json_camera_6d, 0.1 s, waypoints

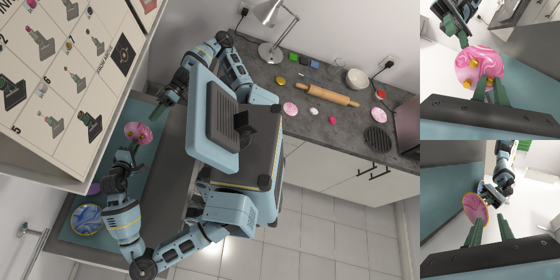R -223 -87 1114, -56 81 -19, 45 10 -89, 32. L -297 17 1138, 18 -66 73, 1 74 67, 17. Camera 1250, 24 -43 -87
{"right": {"position": [-0.223, -0.087, 1.114], "rotation": [0.696, 0.583, 0.419, 0.450, 0.101, -0.887], "gripper": 0.032}, "left": {"position": [-0.297, 0.017, 1.138], "rotation": [0.984, 0.115, -0.136, 0.005, 0.742, 0.670], "gripper": 0.017}}

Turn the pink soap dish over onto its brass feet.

{"right": {"position": [-0.229, -0.074, 1.109], "rotation": [0.686, 0.593, 0.422, 0.467, 0.085, -0.880], "gripper": 0.032}, "left": {"position": [-0.297, 0.021, 1.132], "rotation": [0.984, 0.095, -0.153, 0.040, 0.714, 0.699], "gripper": 0.000}}
